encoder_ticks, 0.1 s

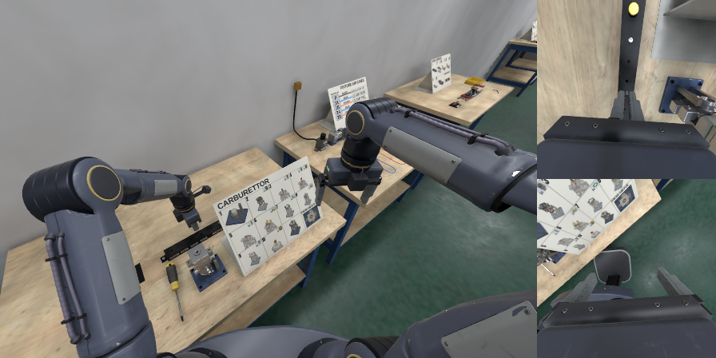R joints -2 6 14 95 -21 85 19, 391 -214 369, 0 0 -100, 0 -100 0, 110. L joints -1 44 -9 89 -19 46 -49, 524 250 93, 1 0 -100, -84 -55 0, 8. Torso joints 593. Base. Camera 56 -5 771, 72 -4 -69, -6 -100 0
2028,2115,2212,3134,1812,3015,2266,110,2040,2551,1948,3064,1833,2572,1488,8,593,0,0,2048

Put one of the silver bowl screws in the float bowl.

2028,2115,2212,3134,1812,3015,2266,110,2059,2463,1944,3132,1826,2585,1459,0,593,0,0,2048
